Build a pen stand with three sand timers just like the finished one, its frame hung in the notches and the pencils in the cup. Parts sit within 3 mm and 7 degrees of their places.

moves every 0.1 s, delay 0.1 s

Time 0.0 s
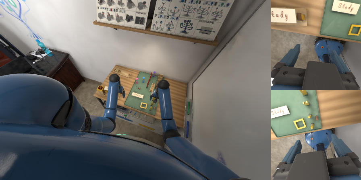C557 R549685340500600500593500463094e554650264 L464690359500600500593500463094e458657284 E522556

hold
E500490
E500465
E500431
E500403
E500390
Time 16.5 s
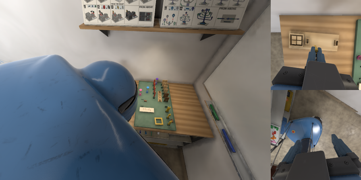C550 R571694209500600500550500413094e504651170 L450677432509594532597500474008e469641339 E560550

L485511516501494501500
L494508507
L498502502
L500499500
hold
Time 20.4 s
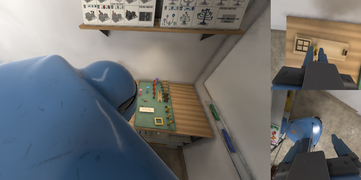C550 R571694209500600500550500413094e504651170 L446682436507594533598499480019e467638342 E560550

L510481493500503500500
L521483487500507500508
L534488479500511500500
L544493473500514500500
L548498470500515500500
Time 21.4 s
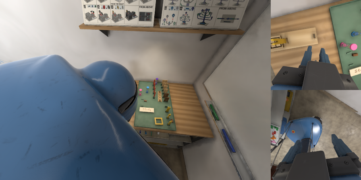C550 R571694209500600500550500413094e504651170 L483673413519594528582500443027e482652323 E560550

L549501469499516499500
L548501469499515499500
L548500469500515499500
L549500469500516500500
L549501469500516500500
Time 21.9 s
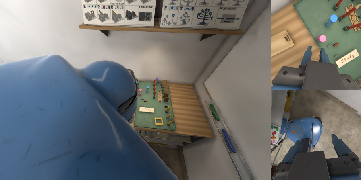C550 R571694209500600500550500413094e504651170 L510673396526594521562500422027e489656312 E560550

L548501469500515499500
L548500469499515499500
L548500469499516499500
L548501469500516499500
L547500469500515500500
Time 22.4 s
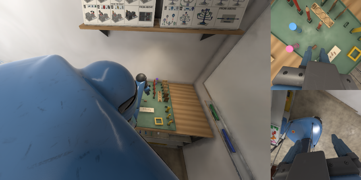C550 R571694209500600500550500413094e504651170 L536673378532594512537500407027e494658305 E560550

L547500469500515500500
L548500470500516499500
L548500469499516499500
L547500470499515499500
L545504471500515499500
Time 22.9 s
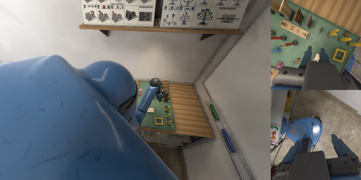C550 R571694209500600500550500413094e504651170 L562674361534594503508500400027e501658304 E560550

L542507473500514500500
L531510480500510500500
L519512488500506499500
L508509495
L502503499
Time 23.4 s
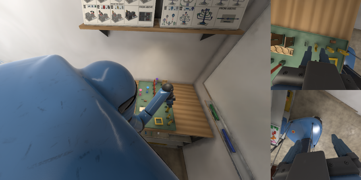C550 R571694209500600500550500413094e504651170 L578678350534594497489500401027e505657303 E560550

hold
hold
L500510500
L500519500
L499520500
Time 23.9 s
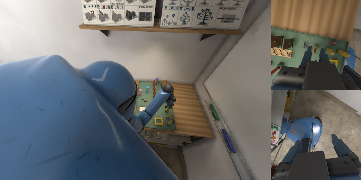C550 R571694209500600500550500413094e504651170 L579682350534594497489500401027e504657302 E560550

L500515500500500500500
L500509500
hold
hold
L500500500500500500474
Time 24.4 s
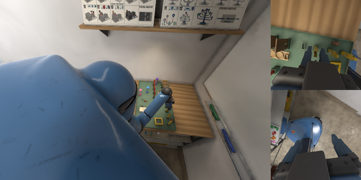C550 R571694209500600500550500413094e504651170 L579687350534594496489500401027e503658301 E560550

hold
hold
hold
hold
hold
hold
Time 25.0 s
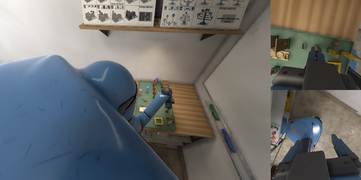C550 R571694209500600500550500413094e504651170 L579687350534594496489500401008e503658301 E560550

hold
L499490500
L497481500
L488479501500497500500
L475482503499493500500
L460487505499488500500
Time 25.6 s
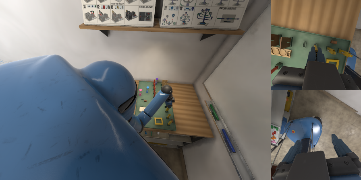C550 R571694209500600500550500413094e504651170 L575680351534594498493500400008e502658301 E560550

L450492508500485500500
L446496511500483501500
L446498514500482501500
L447499517500482501500
L447500520500482501500
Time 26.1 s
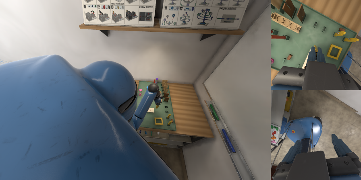C550 R571694209500600500550500413094e504651170 L548677357534594507523499403008e490660292 E560550

L448500524500481501500
L450500528500480501500
L452499531500480501500
L454499533501481501500
L456499536501481501500
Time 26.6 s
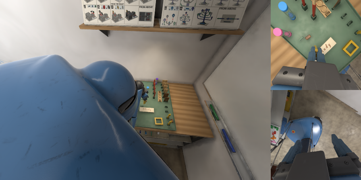C550 R571694209500600500550500413094e504651170 L520676371529594518556499417008e488660293 E560550

L459499540500480500500
L461499543500480500500
L463499545500481501500
L467499548500481501500
L470499550501481501500
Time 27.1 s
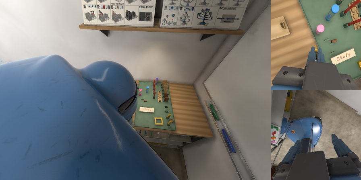C550 R571694209500600500550500413094e504651170 L499676393520594527581499442008e486658309 E560550

L472499551501482501500
L475499552501483500500
L478502551501483500500
L481505547501485500500
L487509536501489501500
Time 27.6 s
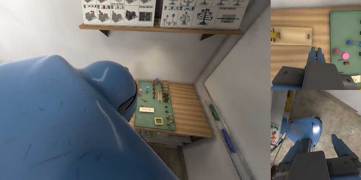C550 R571694209500600500550500413094e504651170 L485677420510594532596499471008e483649329 E560550

L493511523500493501500
L498507511
L500502503501499500500
hold
hold
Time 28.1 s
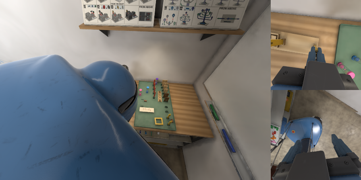C550 R571694209500600500550500413094e504651170 L482680429507594533598500480008e483647332 E560550

L500502501
L501506502
L501507501
L500507500
L500507500
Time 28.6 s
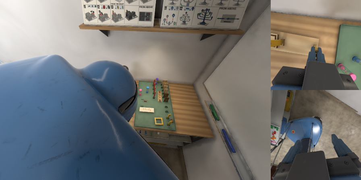C550 R571694209500600500550500413094e504651170 L483682429507594533598500480008e483647332 E560550

L500509500
L500508500
L500507500
L500506500
L500505500
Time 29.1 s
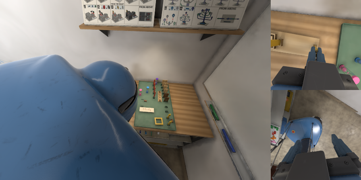C550 R571694210500600500550500413094e504651170 L482685430507594534598500480008e483648332 E560550

L500502500
L500499500
hold
hold
hold
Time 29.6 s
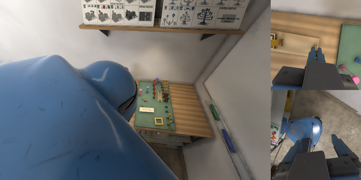C550 R571694209500600500550500413094e504651170 L482685429507594533598500480008e483648331 E560550

hold
L500498500
hold
hold
hold
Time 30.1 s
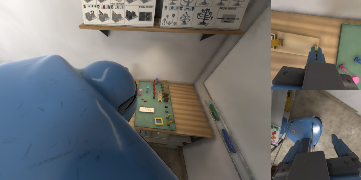C550 R571694209500600500550500413094e504651170 L482685429507594533598500480008e483648332 E560550

hold
L500500500500500500515
L500500500500500500511
hold
hold
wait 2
